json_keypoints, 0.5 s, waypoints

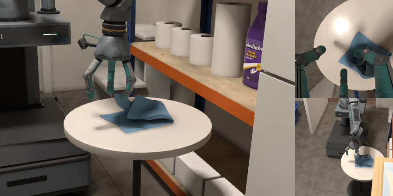R 661 176 556, 1 -7 -100, -19 98 -7, 68, tips 0 -54 147, 31 18 146, -31 18 147. Camera 1645 -152 896, -87 38 -32, 39 92 3
{"arm": {"points": [659.0, 184.6, 675.4, 669.2, 133.6, 558.7, 652.1, 219.3, 552.6], "thumb": [0.0, -54.2, 146.8], "index": [30.6, 17.8, 146.4], "middle": [-31.1, 18.0, 146.5]}}

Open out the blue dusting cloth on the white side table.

{"arm": {"points": [661.2, 192.8, 610.7, 671.4, 141.8, 494.0, 654.3, 227.7, 487.9], "thumb": [0.0, -54.2, 147.0], "index": [30.9, 18.2, 146.0], "middle": [-31.3, 18.3, 146.1]}}
